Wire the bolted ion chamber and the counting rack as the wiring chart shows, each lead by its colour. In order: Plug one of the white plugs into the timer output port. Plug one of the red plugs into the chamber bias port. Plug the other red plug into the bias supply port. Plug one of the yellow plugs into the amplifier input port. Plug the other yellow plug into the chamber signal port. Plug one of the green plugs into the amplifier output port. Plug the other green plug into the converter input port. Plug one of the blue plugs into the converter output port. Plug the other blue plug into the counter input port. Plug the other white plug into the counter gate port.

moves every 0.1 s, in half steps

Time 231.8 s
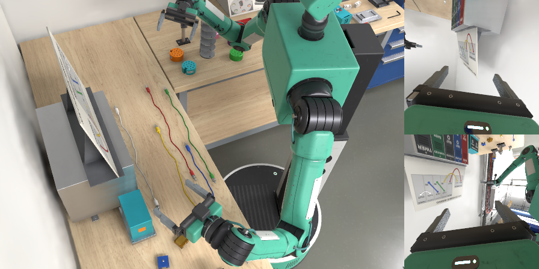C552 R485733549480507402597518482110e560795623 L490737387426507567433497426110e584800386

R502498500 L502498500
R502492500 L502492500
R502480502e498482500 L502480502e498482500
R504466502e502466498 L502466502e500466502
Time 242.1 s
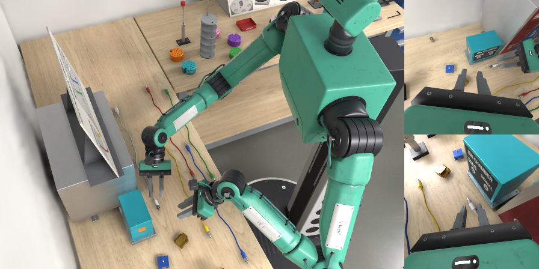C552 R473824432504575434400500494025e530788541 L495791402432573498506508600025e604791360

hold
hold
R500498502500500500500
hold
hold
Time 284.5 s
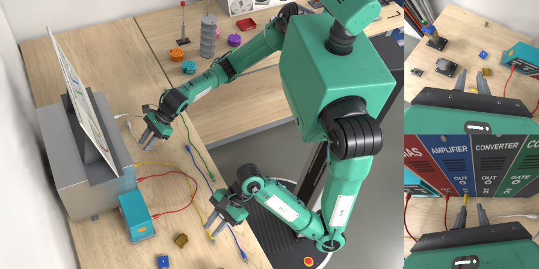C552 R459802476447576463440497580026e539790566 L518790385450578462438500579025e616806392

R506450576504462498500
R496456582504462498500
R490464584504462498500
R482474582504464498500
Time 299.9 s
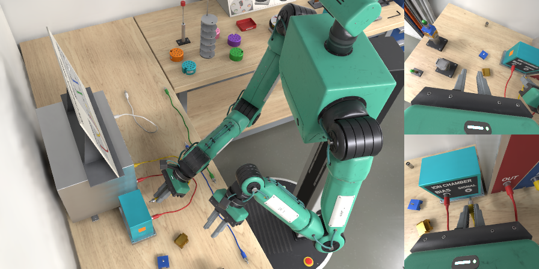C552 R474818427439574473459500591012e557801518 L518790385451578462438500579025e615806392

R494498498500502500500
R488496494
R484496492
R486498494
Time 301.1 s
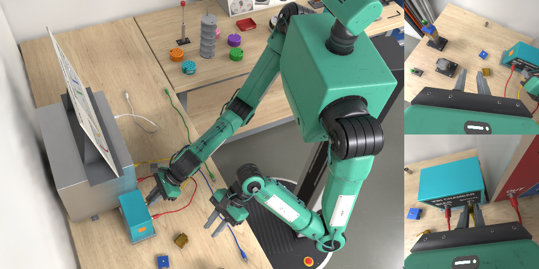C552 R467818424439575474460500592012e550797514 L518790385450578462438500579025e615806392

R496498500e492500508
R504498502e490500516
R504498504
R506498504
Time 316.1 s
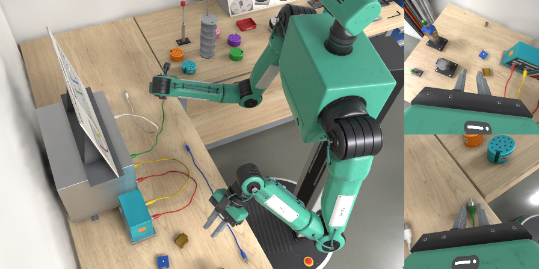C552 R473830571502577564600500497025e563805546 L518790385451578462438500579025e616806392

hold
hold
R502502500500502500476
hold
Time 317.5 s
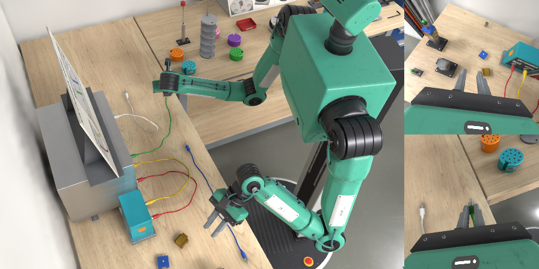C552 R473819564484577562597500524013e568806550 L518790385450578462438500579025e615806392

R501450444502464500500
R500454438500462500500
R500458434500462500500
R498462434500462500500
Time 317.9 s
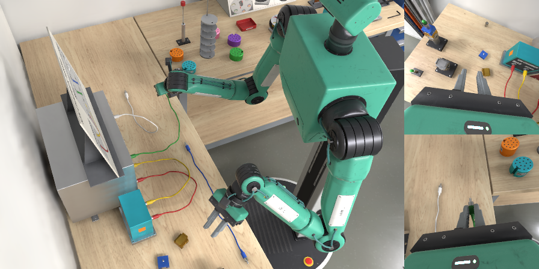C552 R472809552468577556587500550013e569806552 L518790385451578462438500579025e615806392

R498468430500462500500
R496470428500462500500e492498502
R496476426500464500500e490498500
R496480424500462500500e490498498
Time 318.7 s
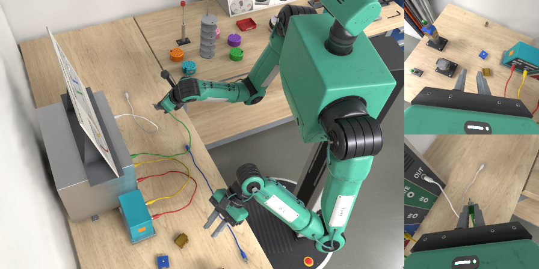C552 R469801519444577530547500588013e565805551 L518790385451578462438500579025e615806392

R486502422500462502500
R484508422500462500500
R480514425498462500500
R476520427498462500500
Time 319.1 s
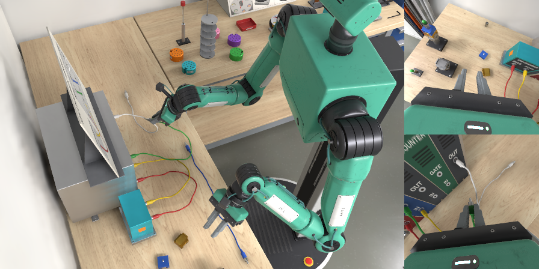C552 R465803502437577513520499598013e562804549 L518790385451578462438500579025e615806392

R472524433498462500500
R468528437498462500500
R465536443500462500500
R461538451500462502500
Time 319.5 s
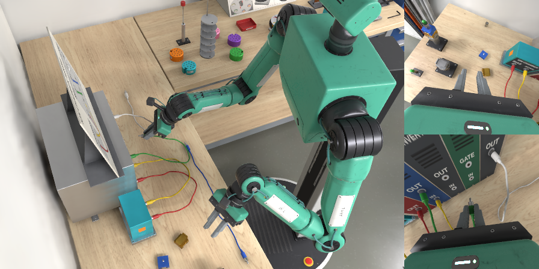C552 R458809488437577496493499600013e557803549 L518790385451578462438500579025e615806392

R461538461498462502500e465484523
R463536469498462500500
R472526481498466500500
R482514490498474500500
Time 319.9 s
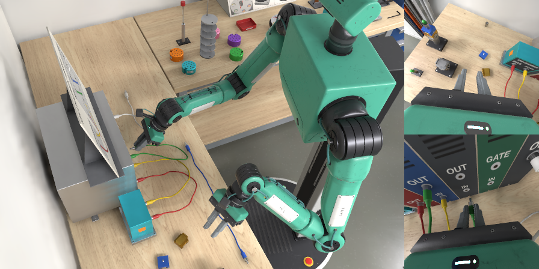C552 R450817481440577479466500594013e550799553 L518790385451578462438500579025e615806392

R494506498500484500500
hold
hold
hold
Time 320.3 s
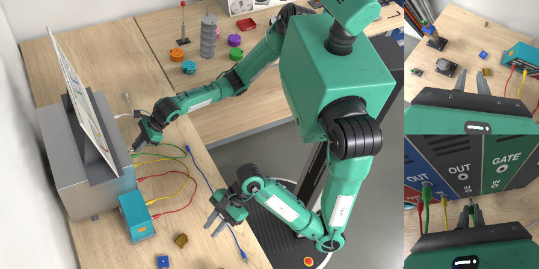C552 R449818481442577475460500592013e549798555 L518790385450578462438500579025e615806392

R494498496
R486500490498498502500
R484500490
R486500492500498500500
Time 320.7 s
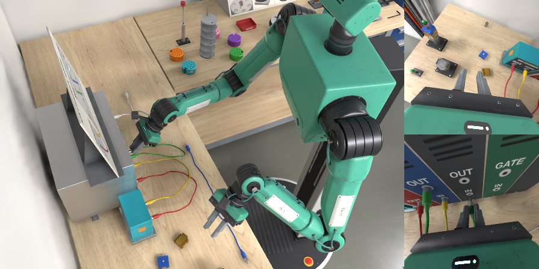C552 R447819479442577473459500591013e547798554 L518790385451578462438500579025e615806392

R486496494
R486496494
R486498494
R484498494
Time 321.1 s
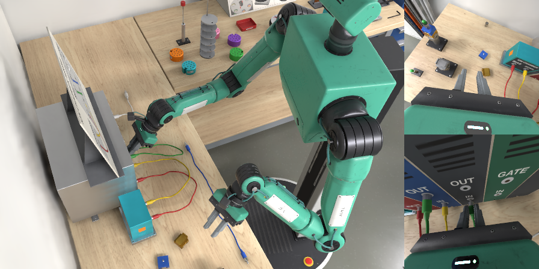C552 R444818478442577474459500591013e544797552 L518790385450578462438500579025e615806392

R482498492
R480498491
R482500492
hold
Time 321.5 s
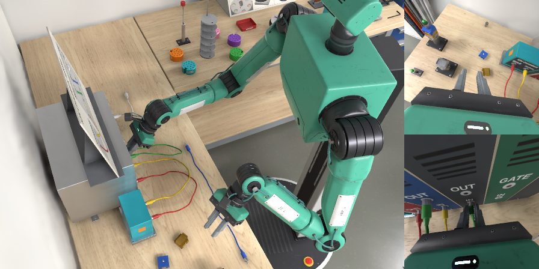C552 R442818477443578474458500591013e542796551 L518790386450578462438500579025e615806392

R496498498
R502498500
R504498502
hold
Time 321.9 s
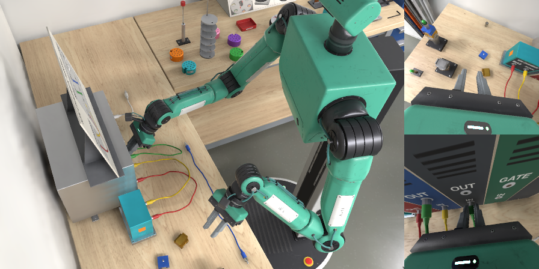C552 R442818477442577474459500591013e543796551 L518790385451578462438500579025e615806392

R504498500
hold
hold
R502498500500500500512 L500500516500510500500
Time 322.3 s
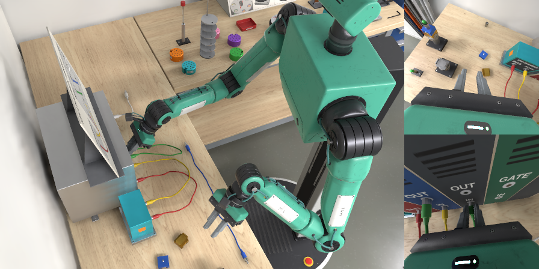C552 R442818477442577474459500591013e543796551 L518790386450578462439500579025e615806392

L495502534500522500500
R512488506 L488506560500532500500
R524476517500498500500 L484508580500538500500
R541462535500492500500 L484510592500540500500e498498496
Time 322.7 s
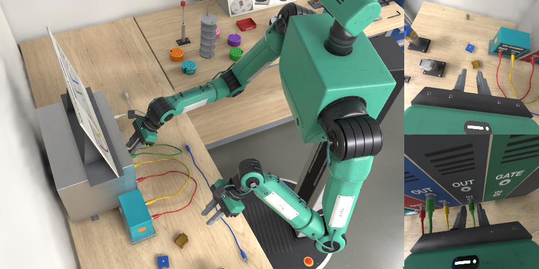C552 R445815479442577473458500591025e545797553 L515791399443578475460500592025e617806392

R555452549500486500500 L483510596500540502500e494498496
R562452562500478500500 L483512596502540502500
R562454570500474500500 L483512596502540500500
R558458574500472500500 L483512596500540500500
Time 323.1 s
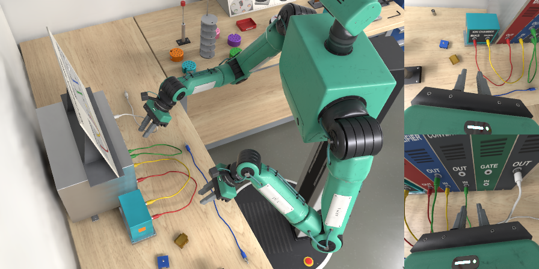C552 R458805493447577464444500583025e550795570 L511794419438578492488500599025e615806392

R558464576502472498500 L483512596500542502500
R558466578502472498500 L484514594502542502500
R558468580500472500500 L486516592502540500500
R556468580500472500500 L486516592502540500500
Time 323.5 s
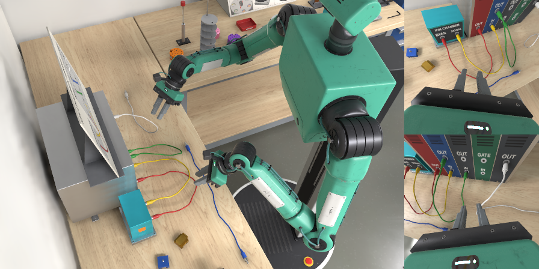C552 R470799509456577455429500570025e557787592 L508798439438577511517500599025e610806393

R556470582500472500500 L488516594502540502500
R556470582500472498500 L488518592500540502500
R554472581502472498500 L488522590500540500500
R550474577502472500500 L488522588502540500500
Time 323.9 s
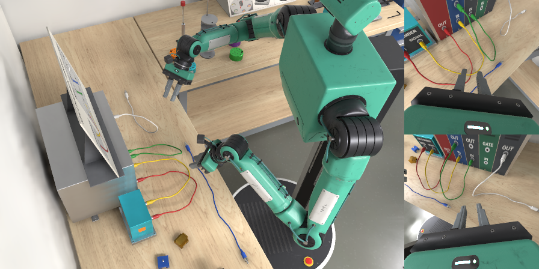C552 R481793527466578448416500554025e567772613 L505802459443577529545500589025e602806395

R544478567500474500500 L488524588502540500500
R533484547500476498500 L490528586502540500500
R521488529500480498500 L490534584502542502500
R510494512 L488540580502540502500
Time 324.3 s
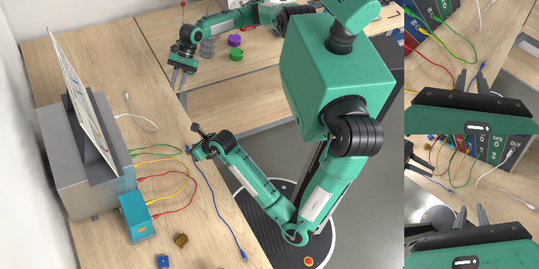C552 R487790536475578443408500540025e573760624 L503809478454576545569500572025e593806397

L490544574500540500500
L492548562500540500500
R504498498 L495550548502538500500
R504498498 L499540528502534500500
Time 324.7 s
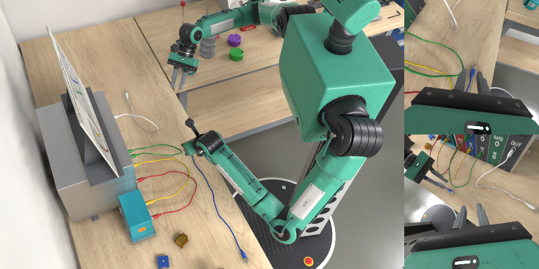C552 R487790536476578443408501540025e574759624 L501820491468576556587500550025e584804398

L502528514502528502500
L502512502502516502500
L502502498500506500500
L502498498
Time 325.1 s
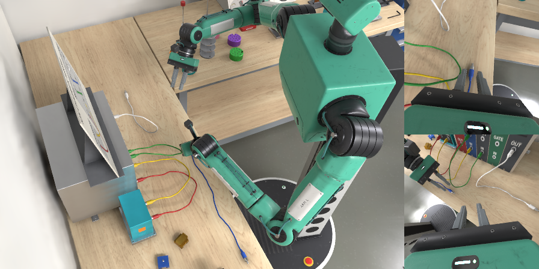C552 R487790536476578443408501540025e574759624 L501822492474576559591500541025e581802396

hold
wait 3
R504496496 L502498496
hold
hold
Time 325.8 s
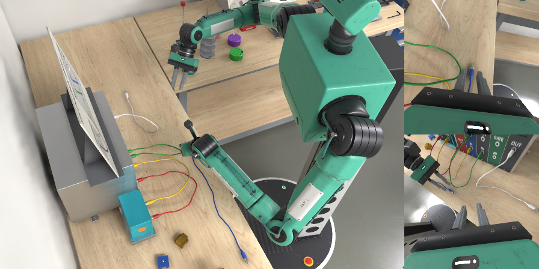C552 R487790536476578443408501540025e574759624 L501822492474576559591500541025e581802396

hold
L500504506
L500510510
L498522512
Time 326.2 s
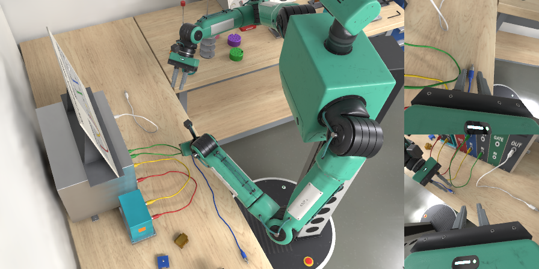C552 R487790536476578443408501540025e574759624 L500824493474576559591500541025e580802397

L500530508
R502498498 L500526504
L502516500
L502508498
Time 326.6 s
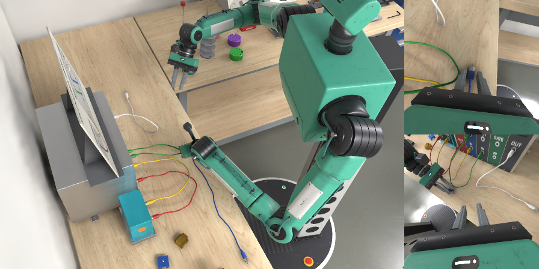C552 R487790536476578443408501540025e573759624 L500829494474576559591500541025e581803398

hold
hold
L502498498500502500475
hold
hold
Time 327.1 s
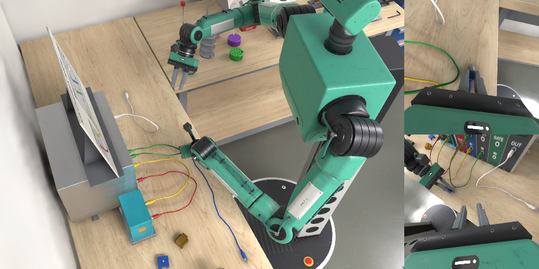C552 R487790536476578443408501540025e573759624 L500829494474576559592500540013e581803398

hold
hold
hold
L500488498500490500500
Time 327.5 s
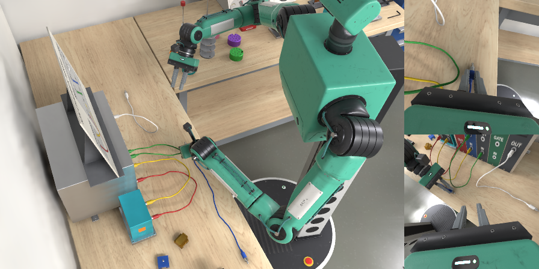C552 R487790536476578443408501540025e573759624 L500829494474576559591500541012e581803398

L496476498500478500500
L494462498500470500500
L490450498500466500500
L482444496500462502500e513510548
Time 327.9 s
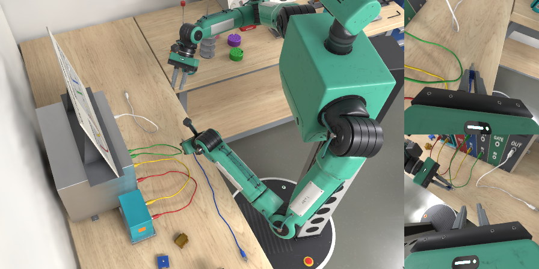C552 R487790536476578443408501540025e573759624 L498821494461576552580500560013e584804403

L476444493500462500500e507508554
L472446493500462500500
L466446495500462500500
L462454495500462500500
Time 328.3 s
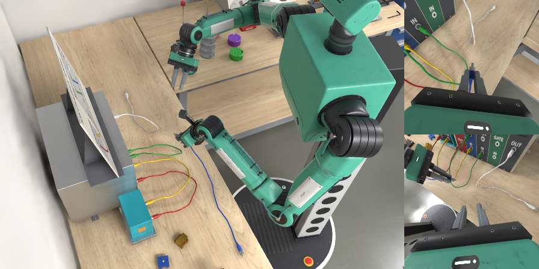C552 R487790536476578443408501540025e573759624 L491809493449576539560499580013e584805414

L456456493500462500500
L454462493498462500500
L452466493498462500500
L448472491500462502500e451480529
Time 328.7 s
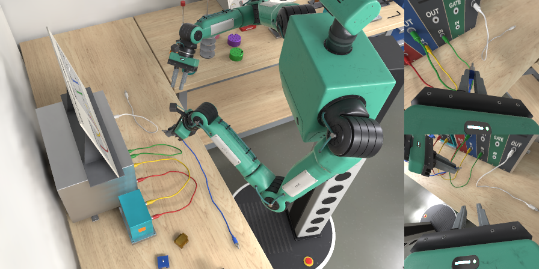C552 R487790536476578443408501540025e573759624 L480802492440577523536499593013e579803426

L444478489500462502500e432472502
L442484486500462500500e430470500
L444488487500464500500e436468506
L444494485500464500500e440468508
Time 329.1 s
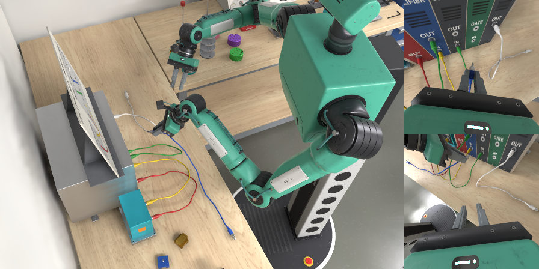C552 R487790536476578443408501540025e573759624 L468800489436577505509500600013e566797427

L446498483500464500500e449468519
L446502481500462500500e448466515
L449504479500462500500e450464513
L453508475500464500500e452464511
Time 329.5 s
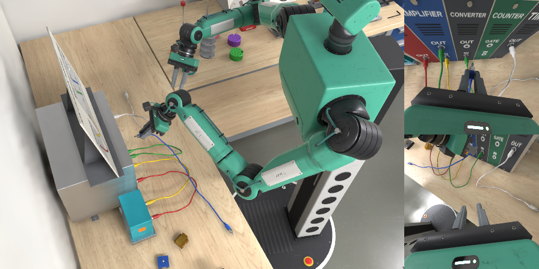C552 R487790536476578443408501540025e573759624 L456801485437577487480500598013e555790430

L459508477500464500500e456464511
L472506481500468502500e466470515
L486502488500474500500e474474511
L496500492500486500500
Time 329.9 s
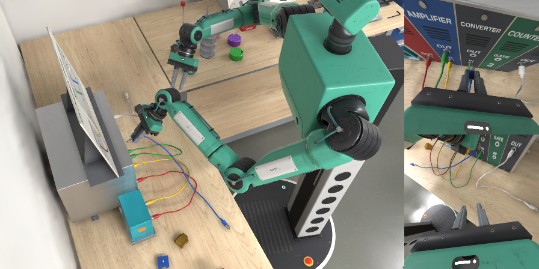C552 R487790536476578443408501540025e573759624 L450802482441577474460501592013e547784432

hold
hold
L502496498
hold
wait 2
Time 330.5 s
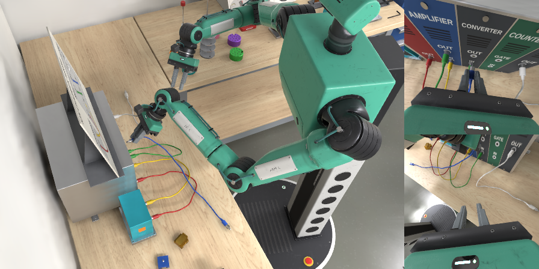C552 R487790536476578443408501540025e573759624 L450802482442577474460501592013e546783432

L496498494
L488498492502502500500
L486498490
L486498490
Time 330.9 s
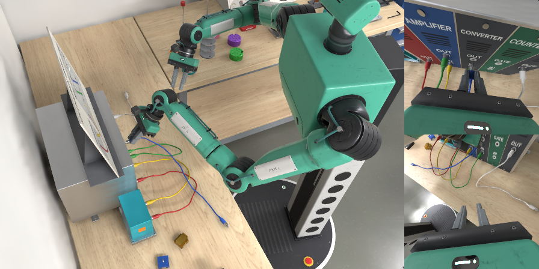C552 R487790536476578443408501540025e573759624 L447802480441577475460500592013e546783432

L488498492
L488498492
L486496492
L484498492
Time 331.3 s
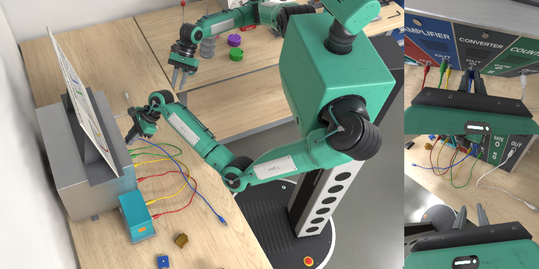C552 R487790536475578443408501540025e574759624 L444802479442577475460500592013e544781432

L482498490
L480498489
hold
hold
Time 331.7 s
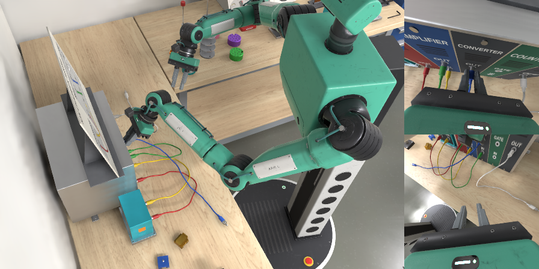C552 R487790536475578443408501540025e573759624 L443802478443578475460500592013e543780432

L496498496
L504498500
hold
L504498500
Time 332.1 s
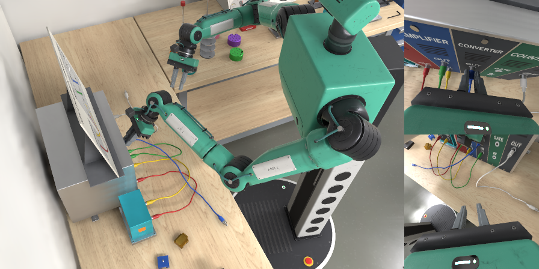C552 R487790536476578443408501540025e573759624 L443802478442577475460500592013e543781432

hold
L504498500
hold
hold
R508500482500492502500 L504498500500500500513
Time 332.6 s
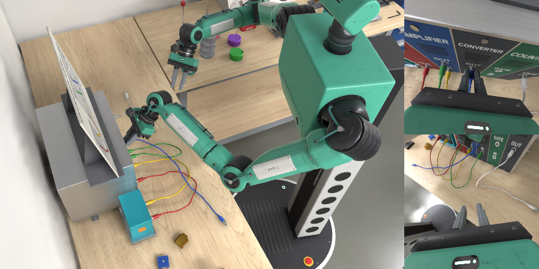C552 R487790536476578443408501540025e573759624 L443803478441577475460500592014e544781432

R517502462500486502500e482524482 L504496498
R526506433500482500500e471540467 L514486498
R532508409500478500500e461550455 L530474495
R537508397500476500500e455552447 L557464477500502500500
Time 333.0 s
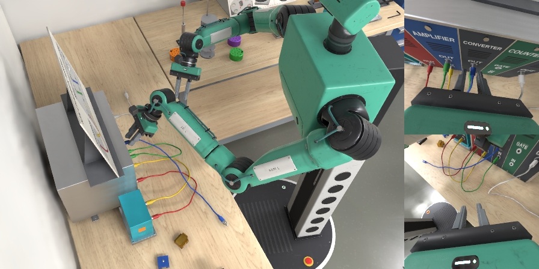C552 R492792521484578440403500526025e568766618 L447799478441577475461500592026e545782431

R539510395498476500500e456554441 L577460456500504500500
R539510397498476500500e456552437 L584466438500506498500
R539510397500476500500 L582474426500508498500e542536425
R537512397500478500500 L578482418500508500500e546532417
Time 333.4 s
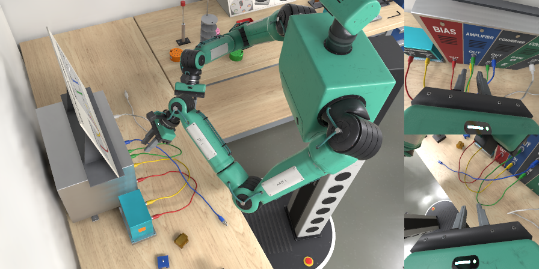C552 R500795498495578437400500508025e559777605 L464793465440577478466500594026e553790418

R537514397498478500500 L576486414500508500500e550530419
R539514399498476500500 L574490412500506498500e552526421
R539514399500476500500 L574490412500506498500e556520419
R539514399500476500500 L572492410500506498500e560514418
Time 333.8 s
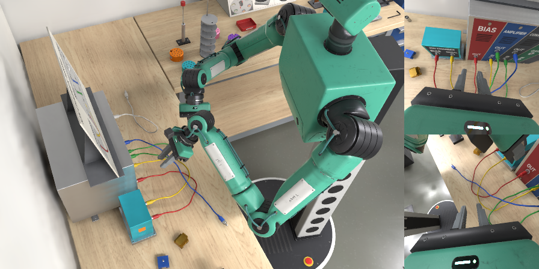C552 R507798477506577437400501491025e550786589 L480791447440578482471499596026e565796400

R539516399498476500500 L570494408500508500500e564510414
R537518401498478500500 L568496408498508500500e568506414
R537520401498478500500 L568496408498506498500e572498414
R537522403500476502500 L568496410500506498500e578490412
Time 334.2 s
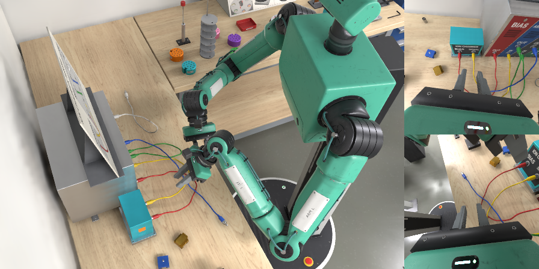C552 R515803455517577438404501474025e544792570 L494790427439578485476500597026e580798382

R539524403500476500500 L568498410500508500500
R539528403498478500500 L564498414500508500500
R537532405498478500500 L556498425500508498500
R536538409498476500500 L539498447498506498500
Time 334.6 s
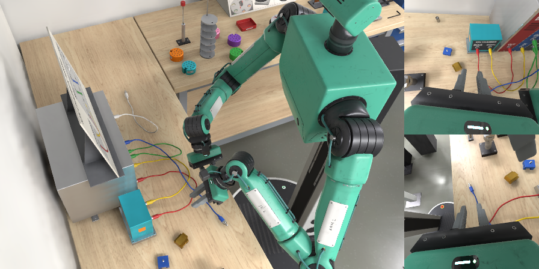C552 R523810434528576442410501457025e540794552 L506790410439579489482500598026e599793364

R534544415498476500500 L523498469498504500500
R530550429498478502500 L510498486
R527554445498480502500
R519546466498482500500 L502498502500500500500
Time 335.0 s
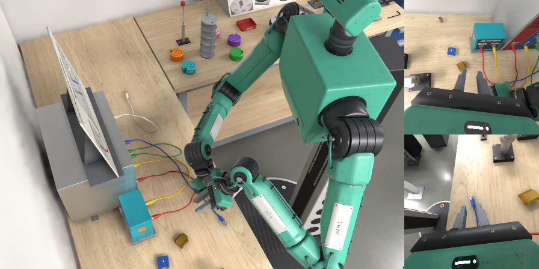C552 R529821419537576447418500443025e539794537 L508790407439578490484500599026e604791359

R510530486500484500500
R504514498
hold
hold
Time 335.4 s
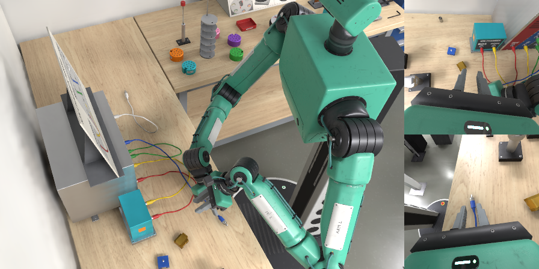C552 R530824418540576449421500438025e538794534 L508790407439579490484500599026e604791359

hold
R502498502
hold
R502498504 L502498504
R502498506 L502498506
hold
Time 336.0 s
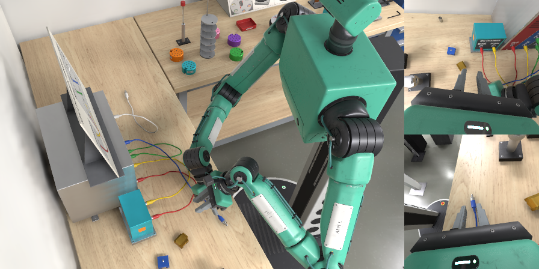C552 R530824419540576449421500438025e538794534 L508790407439578490484500599026e604791359

hold
hold
R506502494
R510508484500498500500
R513522480
